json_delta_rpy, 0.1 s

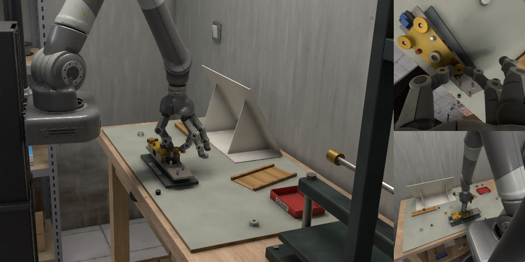R 422 99 106, 0 0 -100, 85 -53 0, 19, tips 0 -23 175, 30 96 175, 0 20 177, -30 96 176. Base. Camera 55 -1498 707, 25 91 -32, 97 -25 3

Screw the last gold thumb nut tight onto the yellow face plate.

{"arm": {"rotation": {"roll": 0.0, "pitch": 0.0, "yaw": -2.4}, "grip": 0.03}}
